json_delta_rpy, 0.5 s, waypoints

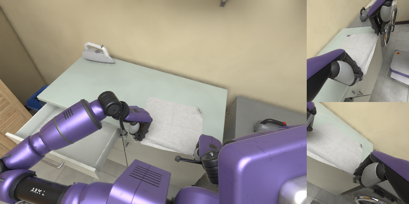R 434 153 927, 1 0 -100, 100 -6 1, 0, tips 26 72 218, 38 92 221, 6 87 219, -22 88 213, -48 92 192. L 430 499 929, -19 -1 -98, -81 57 15, 0, tips 25 -73 217, 38 -89 220, 6 -89 219, -22 -88 213, -48 -92 191. Camera 6 308 1807, 62 18 -77, 34 -94 6

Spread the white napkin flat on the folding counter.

{"right": {"position": {"x": 0.2, "y": -0.3, "z": 0.8}, "rotation": {"roll": 0.0, "pitch": 0.5, "yaw": 0.1}, "thumb": {"thumb_x": 3.1, "thumb_y": 27.5, "thumb_z": -10.1}, "index": {"index_x": -2.5, "index_y": -19.5, "index_z": -7.2}, "middle": {"middle_x": 0.9, "middle_y": -6.7, "middle_z": -3.3}, "ring": {"ring_x": 0.0, "ring_y": 0.3, "ring_z": 0.0}, "little": {"little_x": 0.0, "little_y": 0.3, "little_z": 0.0}}, "left": {"position": {"x": -1.7, "y": 0.6, "z": 0.3}, "rotation": {"roll": 0.3, "pitch": 0.7, "yaw": -0.1}, "thumb": {"thumb_x": 3.6, "thumb_y": -26.4, "thumb_z": -9.7}, "index": {"index_x": -2.3, "index_y": 15.8, "index_z": -6.3}, "middle": {"middle_x": 1.6, "middle_y": 8.3, "middle_z": -4.2}, "ring": {"ring_x": 0.0, "ring_y": -0.6, "ring_z": 0.0}, "little": {"little_x": -0.6, "little_y": -0.6, "little_z": 0.0}}}
